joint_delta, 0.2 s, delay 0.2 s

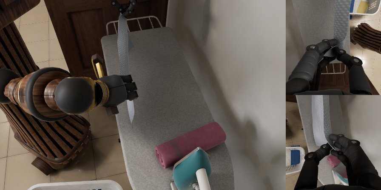R joints 39 -10 84 40 -111 -20, 627 -1 1159, 3 71 -71, 70 49 52, 0, tips 0 -8 146, 23 -1 145, 0 9 148, -23 -2 145. L joints 10 51 137 67 -111 77, 414 303 1162, 20 -14 -97, -82 -57 -9, 0, tips 0 7 145, 23 0 145, 0 -9 148, -23 2 146. Torso joints 905. Camera 885 -338 1719, -31 50 -81, 85 53 0

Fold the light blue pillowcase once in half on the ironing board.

R500500500500500500501t500511495i500500500m500490496r500500500 L500499499499499499500t500494497i500501499m500509497r500501499
